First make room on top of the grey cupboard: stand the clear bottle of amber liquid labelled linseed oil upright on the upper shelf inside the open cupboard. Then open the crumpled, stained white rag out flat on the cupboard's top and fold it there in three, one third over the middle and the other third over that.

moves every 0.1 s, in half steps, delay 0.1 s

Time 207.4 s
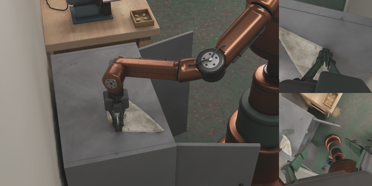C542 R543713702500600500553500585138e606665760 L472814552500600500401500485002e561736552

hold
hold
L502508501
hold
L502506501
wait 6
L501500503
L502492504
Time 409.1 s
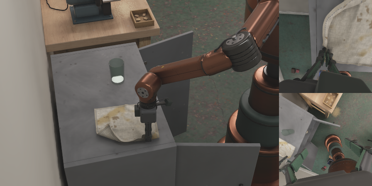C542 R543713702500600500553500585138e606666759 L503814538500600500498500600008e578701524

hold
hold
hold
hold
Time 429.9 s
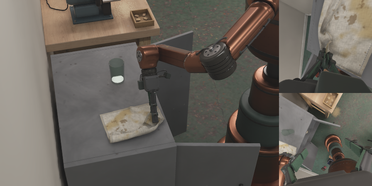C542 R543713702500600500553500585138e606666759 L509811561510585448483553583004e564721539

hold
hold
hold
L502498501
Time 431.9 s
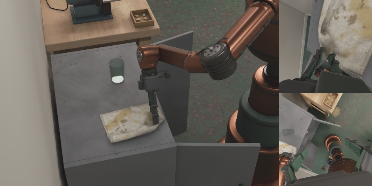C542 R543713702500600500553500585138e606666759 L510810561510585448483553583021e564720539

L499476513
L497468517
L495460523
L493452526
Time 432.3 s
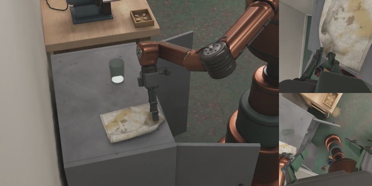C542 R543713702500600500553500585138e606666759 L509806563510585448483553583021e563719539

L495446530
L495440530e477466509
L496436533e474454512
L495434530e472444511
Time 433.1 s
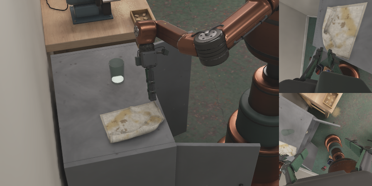C542 R543713702500600500553500585138e606666759 L507787572510585448483553583022e557707541

hold
hold
L498498496503498499490
L495498490504498500500
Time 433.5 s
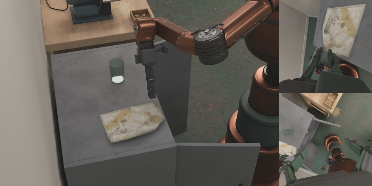C542 R543713702500600500553500585138e606666759 L507787573510585448483553583021e557707541

L488500481511498502500
L484504473514496504500
L476506466518496505500
L474510462521494504500
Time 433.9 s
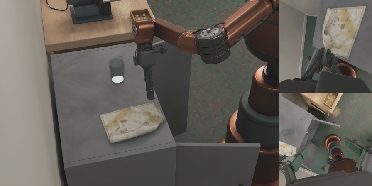C542 R543713702500600500553500585138e606666759 L504787568510589455480546587011e559703538

L471510460523496505500
L471510460523496508500
L471512460523496508500
L471514460523494508500
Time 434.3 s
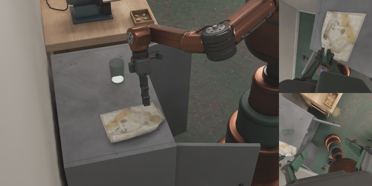C542 R543713702500600500553500585138e606666759 L500789562508594467477534591012e564696534

L469516459523494505500
L465516459522494507500
L462518459522496507500
L460522458522496509500
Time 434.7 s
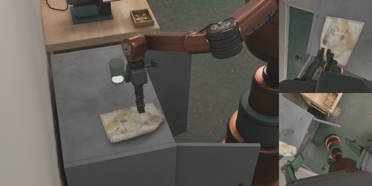C542 R543713702500600500553500585138e606666759 L494792555506598481473520594012e566694532

L461526461521496508500
L461528464521494508500
L463530469517496506500
L465528473516496505500
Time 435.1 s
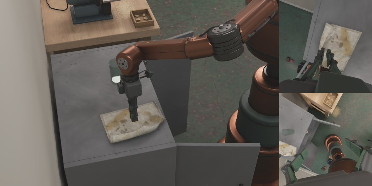C542 R543713702500600500553500585138e606666759 L486798547502600495469505595011e566698532

L474524481511498505500
L482518487508498505500
L491510492
hold
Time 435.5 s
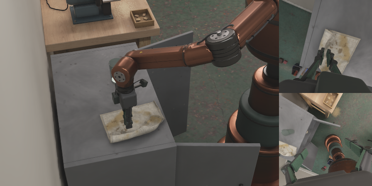C542 R543713702500600500553500585138e606666759 L482801544500600501468499595011e566703533

L500500500500500500500
hold
hold
L503498507500498500500
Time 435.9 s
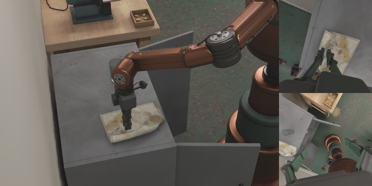C542 R543713702500600500553500585138e606666759 L482802544499600502468498595012e566704533

L507498511500496500500
L512498519500494500500
L516500524498492499500
L520500529498490499500
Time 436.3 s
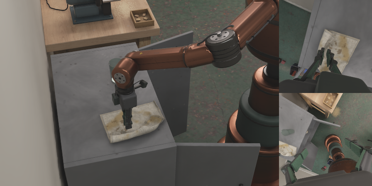C542 R543713702500600500553500585138e606666759 L483802546500600502465498594012e566703533

L521502534498490499500e502482497
Re500498500 L523502538497488501500
L522504540498488499500
L520502539498486499500
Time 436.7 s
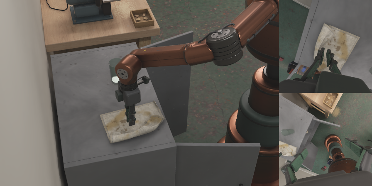C542 R543713702500600500553500585138e606666759 L486803552500600500459500591011e566699532

L521512537500486500500
L521516534498486499500
L520518532498488499500
L520524529498490499500
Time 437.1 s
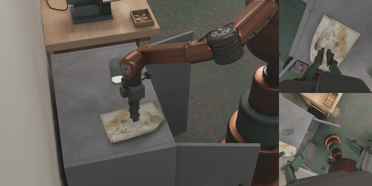C542 R543713702500600500553500585138e606666759 L490804558500600499451501587012e566700532

L517530525498492499500
L511532516
L504530509500496500500
L501524503
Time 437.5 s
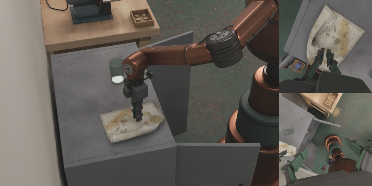C542 R543713702500600500553500585138e606666759 L492810562501600498448502585012e566705533

L501520503
hold
L500504500
hold
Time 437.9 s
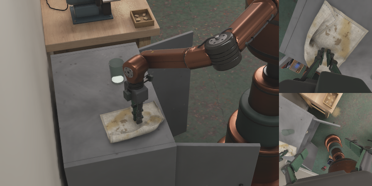C542 R543713702500600500553500585138e606666759 L492813563501600498447502585012e566707533

hold
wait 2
L502502501
L503504499
L503506499
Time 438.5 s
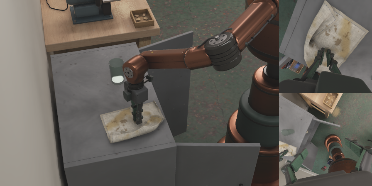C542 R543713702500600500553500585138e606666759 L492813563501600498447502585011e566707533

L502506501
L502506501
L502506501
hold
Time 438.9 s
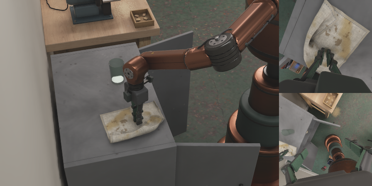C542 R543713702500600500553500585138e606666759 L492814562501600498447502585011e566708533

L503506499
L505506496
L507506493500500500509
L509506489
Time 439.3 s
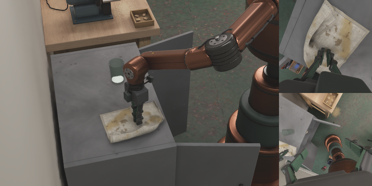C542 R543713702500600500553500585138e606666759 L492814562500600499447501585014e566707533

L510506488498500499515
L507506488
L506506490499500497510
L507508488
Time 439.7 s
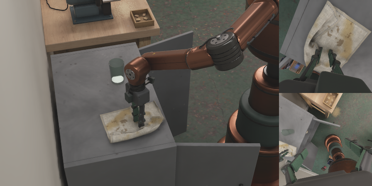C542 R543713702500600500553500585138e606666759 L493814560501600498447502585035e567706532

L509506489500500500508
L510506488
L509506489498500499508
L508506491
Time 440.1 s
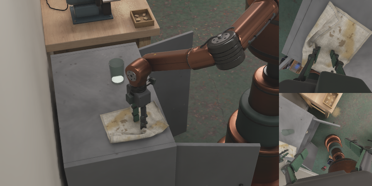C542 R543713702500600500553500585138e606666759 L494814558500600499447501585052e568704532

L506506490498500499509
L506506490
L506506490500500500507
L509506489
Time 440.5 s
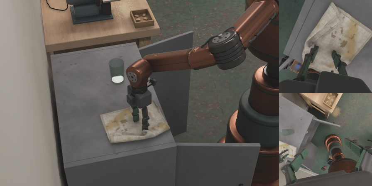C542 R543713702500600500553500585138e606666759 L495814557500600499447501585065e569704531

L508506491498500499507
L508506491
L507506493498500499507
L508506491
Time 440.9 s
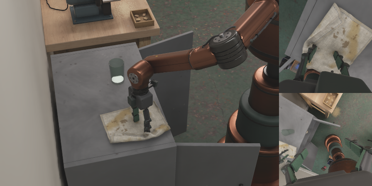C542 R543713702500600500553500585138e606666759 L496814555500600499447501585079e569703530

L507506493498500499507
L507506493
L504506493498500499506
L507506493
